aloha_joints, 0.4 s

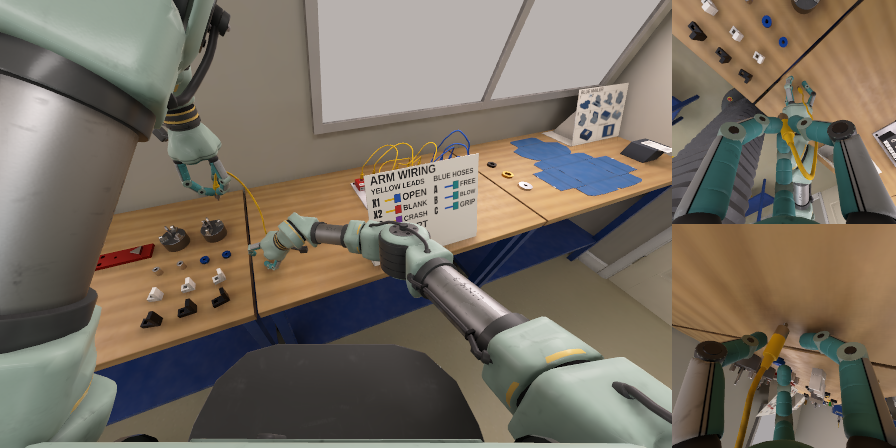R joints 68 -9 -98 56 -117 41 80, 555 244 28, 24 59 -77, -93 38 0, 44, tips 0 -30 146, 24 15 146, -27 16 147. L joints 134 -18 141 90 22 76 -56, 527 282 323, 0 0 -100, 99 11 0, 7, tips 0 14 144, 8 -5 143, -10 -5 143. Torso joints 456. Base. Head 0 46. Camera 107 1 643, 69 0 -72, 0 -100 0
[2.341, -0.306, 2.467, 1.569, 0.378, 1.322, -0.983, 0.05, 0.000, 0.014, 0.144, 0.008, -0.005, 0.143, -0.010, -0.005, 0.143, 1.188, -0.152, -1.706, 0.976, -2.044, 0.712, 1.398, 0.31, 0.000, -0.030, 0.146, 0.024, 0.015, 0.146, -0.027, 0.016, 0.147, 0.456, 0.000, 0.000, 0.000, 0.001, 0.800]

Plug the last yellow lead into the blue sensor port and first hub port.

[2.343, -0.306, 2.468, 1.570, 0.378, 1.321, -0.985, 0.14, 0.000, -0.011, 0.127, -0.019, 0.013, 0.118, 0.016, 0.013, 0.120, 1.209, -0.155, -1.724, 0.982, -2.032, 0.744, 1.367, 0.32, 0.000, -0.030, 0.146, 0.028, 0.016, 0.147, -0.028, 0.016, 0.146, 0.456, 0.000, 0.000, 0.000, 0.002, 0.800]
